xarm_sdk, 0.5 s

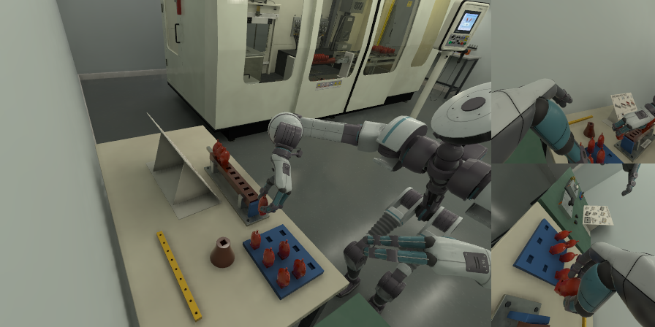R 743 -277 146, 48 -17 -86, 34 94 0, 39, tips 22 28 153, 34 87 155, 9 87 154. L 711 103 321, 8 -76 -65, -89 24 -39, 119, tips 21 14 152, 30 -130 154, 6 -130 154. Base. Camera 1212 187 769, -50 -64 -58, -82 56 9
right.set_servo_cartesian([743.3, -277.0, 145.7, 179.9, 30.6, 160.3])
right.set_gripper_position(275)
right.move_thumb(21.5, 28.0, 153.0)
right.move_index(33.5, 87.2, 154.9)
right.move_middle(9.1, 86.6, 154.4)
left.set_servo_cartesian([710.5, 102.6, 321.4, -149.1, -40.8, -126.7])
left.set_gripper_position(850)
left.move_thumb(21.4, 13.5, 151.9)
left.move_index(29.9, -129.6, 153.6)
left.move_middle(5.8, -130.1, 154.5)
base.move(0.0, 0.0, 0.0)

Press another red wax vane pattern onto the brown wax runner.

right.set_servo_cartesian([740.6, -370.2, 173.4, 179.7, 30.6, 138.9])
right.set_gripper_position(172)
right.move_thumb(22.5, 39.1, 151.0)
right.move_index(32.6, 80.6, 153.7)
right.move_middle(8.7, 82.1, 153.2)
left.set_servo_cartesian([710.5, 102.4, 321.6, -149.1, -40.8, -126.7])
base.move(0.1, -0.2, 0.0)
